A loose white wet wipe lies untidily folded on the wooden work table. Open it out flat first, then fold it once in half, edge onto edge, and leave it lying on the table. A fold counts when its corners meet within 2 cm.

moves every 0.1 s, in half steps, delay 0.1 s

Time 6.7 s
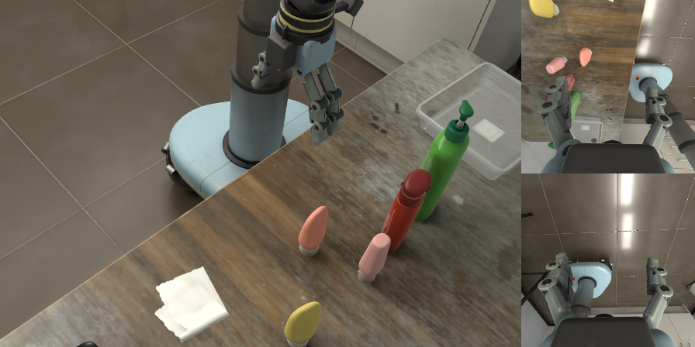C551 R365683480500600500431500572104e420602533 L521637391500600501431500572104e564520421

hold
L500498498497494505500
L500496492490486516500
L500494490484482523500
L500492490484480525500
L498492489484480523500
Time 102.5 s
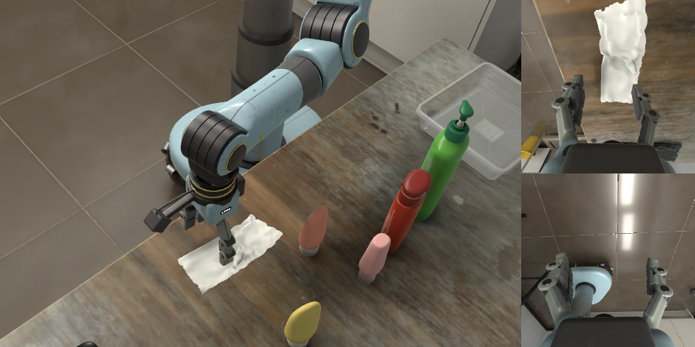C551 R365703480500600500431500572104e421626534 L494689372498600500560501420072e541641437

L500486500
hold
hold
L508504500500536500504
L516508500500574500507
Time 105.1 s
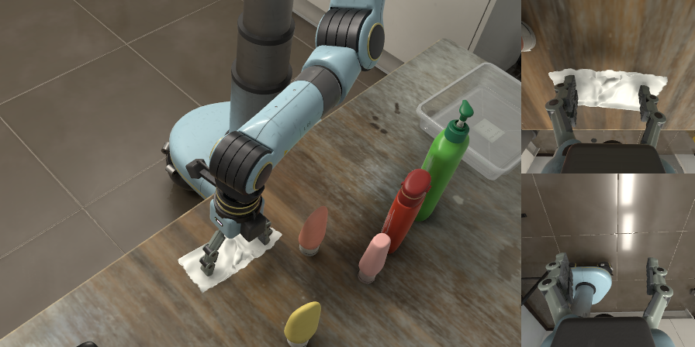C551 R365703480500600500431500572104e421627534 L504701372499600501425500434096e548643438

L507504506500498500506
L507504506
L505500505
L503492503
L500478502
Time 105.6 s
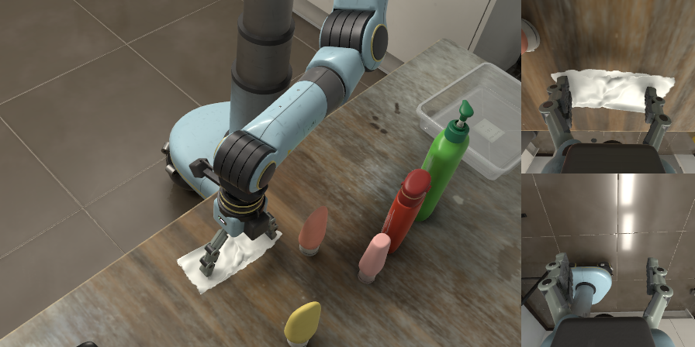C551 R365703480500600500431500572104e421627534 L505701373499600501426500433102e550644439

L490456508
L480436516
L472424522
L470426522
L478452513
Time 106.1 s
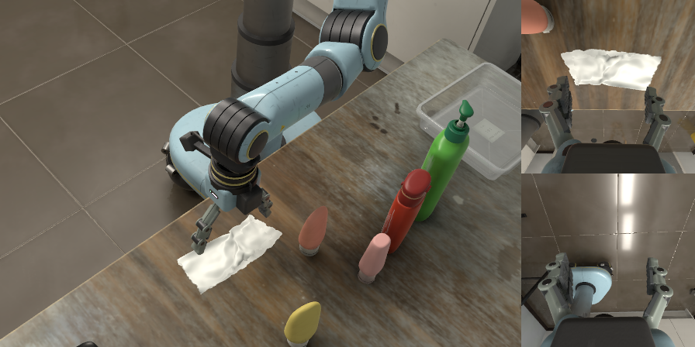C551 R365703480500600500431500572104e421626534 L500686377499600500426499433102e548644439

L492480506
hold
hold
L499504494502500499487
L497508485502500499474
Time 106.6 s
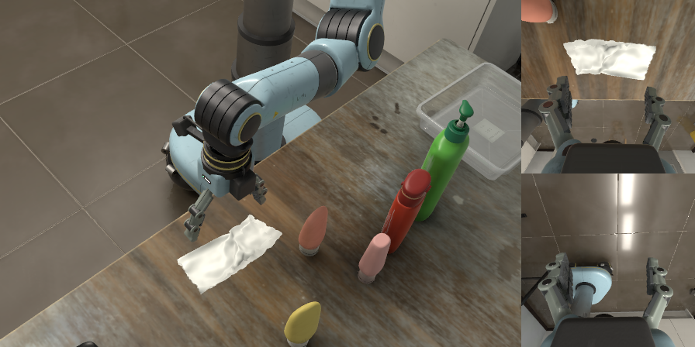C551 R365703480500600500431500572104e421627534 L499684377499600501426500433101e547643438

L498510483
L498510483500500500471
L500510484
L498510483500500498485
L498510483
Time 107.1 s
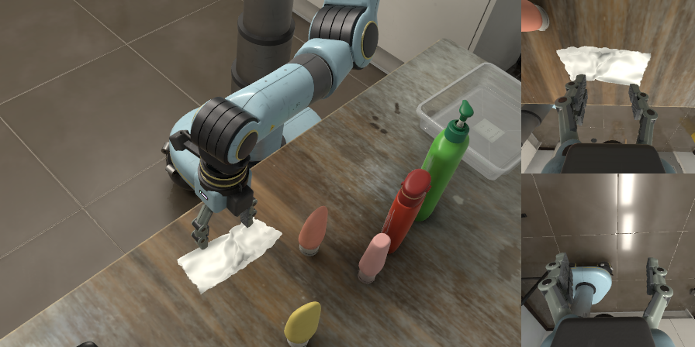C551 R365703480500600500431500572104e421627534 L499687372500600503426502433058e543640436

L498510483500500498480
L500508484
L500510484500498500480
L498510483
L498510483500500500481
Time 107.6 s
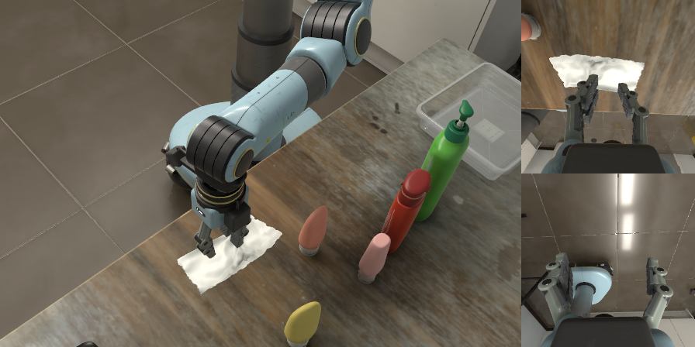C551 R365703480500600500431500572104e421627534 L498690367501600504426503432026e540636433

L498508483500500498500
L500510484500498498487
L499512485
L499518487
L499528494
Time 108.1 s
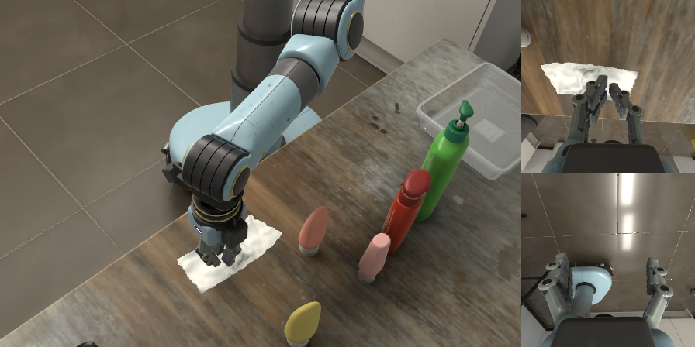C551 R365703480500600500431500572104e421627534 L498693363502600504427504432004e535632431

L500534498
L502530500
L500520500
L500510502
hold
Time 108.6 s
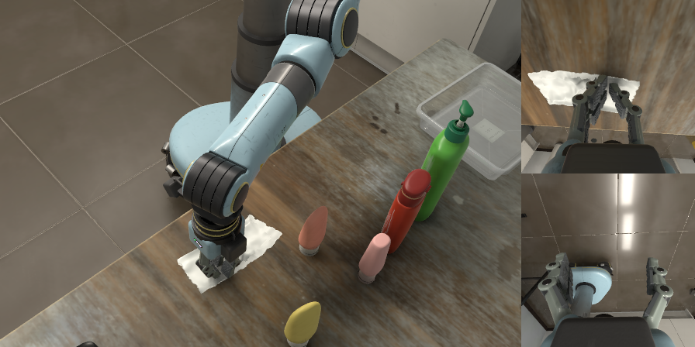C551 R365703480500600500431500572104e421627534 L498700363502600504427504432003e533630430

hold
hold
L505500505500500500513
L510500509498500501525
L514500512
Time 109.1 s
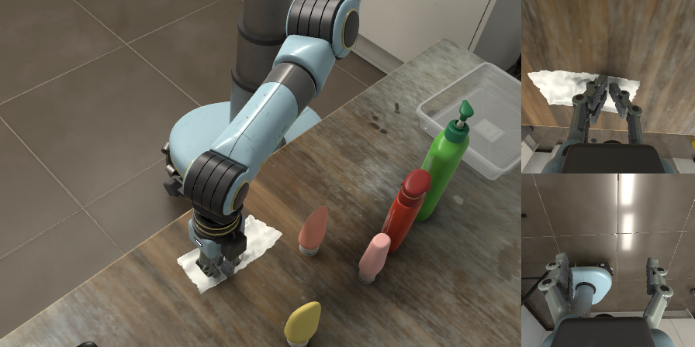C551 R365703480500600500431500572104e421626534 L498699364502600503427503432010e535633431

L514500512500500502531
L512502511
L512502511500500500518
L514502512500500500500
L513504513500500500519
